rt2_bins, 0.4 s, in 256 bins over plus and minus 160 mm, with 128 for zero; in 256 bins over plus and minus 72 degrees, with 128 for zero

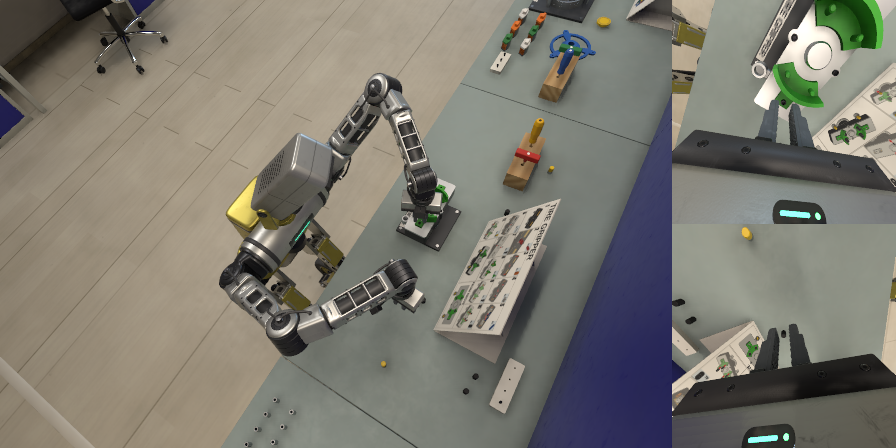R 462 -31 177, 0 0 -100, -100 9 0, 16. L 375 240 148, 0 0 -100, 92 38 0, 16. Base. Camera 636 -338 1316, -36 32 -88, 82 55 -13

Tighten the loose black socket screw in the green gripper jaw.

0 128 128 128 128 128 128 219 128 128 116 128 128 128 218 128 128 128
